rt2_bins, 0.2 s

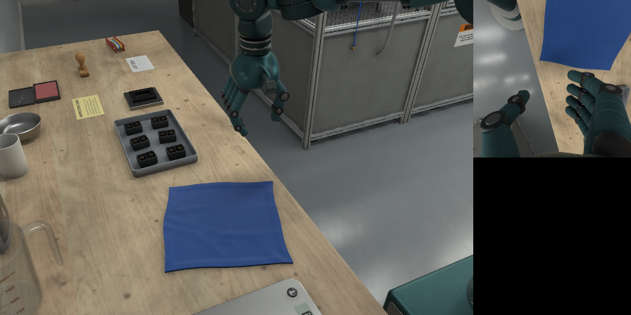R 466 358 1073, 0 -2 -100, 16 99 -1, 59, tips 0 -46 145, 35 31 147, 12 31 147, -12 31 147, -35 31 147. Camera -203 691 1531, 73 -32 -60, -40 -92 0

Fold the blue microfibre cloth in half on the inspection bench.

0 120 157 115 127 130 122 162 128 132 128 128 125 128 128 125 128 128 125 128 128 125 128
